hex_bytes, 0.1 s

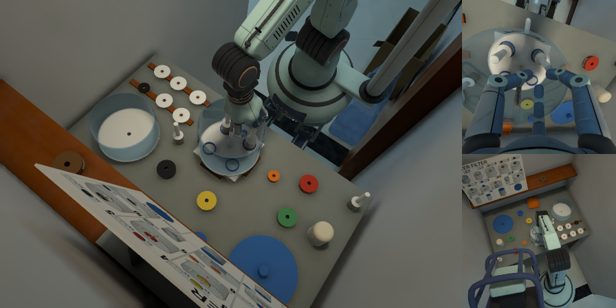R 85 760 434, 19 98 3, 60 -9 -79, 25, tips 0 -20 147, 19 11 147, -17 10 146. Base. Camera 916, 5 91 42, 100 -6 0

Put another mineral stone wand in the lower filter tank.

81680473C800800800D2F8007ED7FF80080D8007F580D801800800800
